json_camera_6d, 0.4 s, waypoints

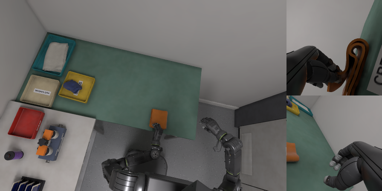R 368 182 1010, -28 0 96, -46 -88 -14, 21, tips 13 22 105, 17 56 105, 4 56 105, -11 56 102, -23 58 92. L 94 216 1179, -25 -61 75, -58 72 39, 0, tips 11 -34 106, 20 -42 106, 3 -45 106, -11 -38 102, -23 -40 92. Base. Camera 1213, 11 -30 -95
{"right": {"position": [0.368, 0.182, 1.010], "rotation": [-0.840, 0.483, -0.246, -0.463, -0.876, -0.138], "gripper": 0.021, "thumb": [0.013, 0.022, 0.105], "index": [0.017, 0.056, 0.105], "middle": [0.004, 0.056, 0.105], "ring": [-0.011, 0.056, 0.102], "little": [-0.023, 0.058, 0.092]}, "left": {"position": [0.094, 0.216, 1.179], "rotation": [0.777, 0.330, 0.536, -0.576, 0.716, 0.394], "gripper": 0.000, "thumb": [0.011, -0.034, 0.106], "index": [0.020, -0.042, 0.106], "middle": [0.003, -0.045, 0.106], "ring": [-0.011, -0.038, 0.102], "little": [-0.023, -0.040, 0.092]}, "base": [0.000, 0.000, 0.000]}

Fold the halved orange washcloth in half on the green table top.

{"right": {"position": [0.368, 0.182, 1.010], "rotation": [-0.840, 0.483, -0.246, -0.463, -0.876, -0.138], "gripper": 0.021, "thumb": [0.013, 0.022, 0.105], "index": [0.017, 0.056, 0.105], "middle": [0.004, 0.056, 0.105], "ring": [-0.011, 0.056, 0.102], "little": [-0.023, 0.058, 0.092]}, "left": {"position": [0.089, 0.215, 1.183], "rotation": [0.864, 0.296, 0.406, -0.474, 0.749, 0.462], "gripper": 0.000, "thumb": [0.014, -0.055, 0.098], "index": [0.016, -0.032, 0.101], "middle": [0.004, -0.039, 0.103], "ring": [-0.011, -0.038, 0.102], "little": [-0.023, -0.040, 0.092]}, "base": [0.000, 0.000, 0.000]}
